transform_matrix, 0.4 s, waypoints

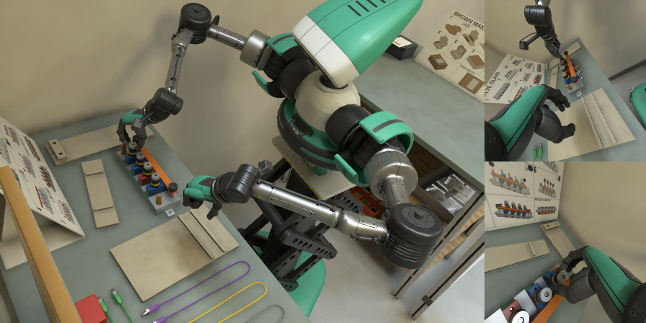R 503 -253 955, 1 1 -100, 51 -86 0, 30, tips 18 26 124, 24 69 124, 6 73 125, -10 41 60, -22 40 54. L 445 92 1013, 1 -1 -100, -28 96 -1, 34, tips 15 -23 124, 23 -71 125, 6 -71 125, -10 -40 66, -21 -39 60. Base. Camera 800 638 1801, -46 -57 -68, -85 49 16
right matrix: 0.859 0.513 0.014 0.503 0.512 -0.859 0.012 -0.253 0.018 -0.003 -1.000 0.955; gripper: 0.030; thumb: 0.018 0.026 0.124; index: 0.024 0.069 0.124; middle: 0.006 0.073 0.125; ring: -0.010 0.041 0.060; little: -0.022 0.040 0.054
left matrix: -0.960 -0.280 0.014 0.445 -0.280 0.960 -0.010 0.092 -0.010 -0.013 -1.000 1.013; gripper: 0.034; thumb: 0.015 -0.023 0.124; index: 0.023 -0.071 0.125; middle: 0.006 -0.071 0.125; ring: -0.010 -0.040 0.066; little: -0.021 -0.039 0.060
base: 0.000 0.000 0.000

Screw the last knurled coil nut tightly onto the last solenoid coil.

right matrix: 0.857 0.516 0.012 0.482 0.515 -0.857 0.013 -0.304 0.017 -0.005 -1.000 1.010; gripper: 0.029; thumb: 0.015 0.025 0.124; index: 0.024 0.069 0.126; middle: 0.006 0.070 0.125; ring: -0.010 0.040 0.065; little: -0.021 0.039 0.059
left matrix: -0.960 -0.280 0.013 0.445 -0.280 0.960 -0.010 0.092 -0.010 -0.013 -1.000 1.012; thumb: 0.015 -0.022 0.124; little: -0.022 -0.039 0.059
base: 0.000 0.000 0.001
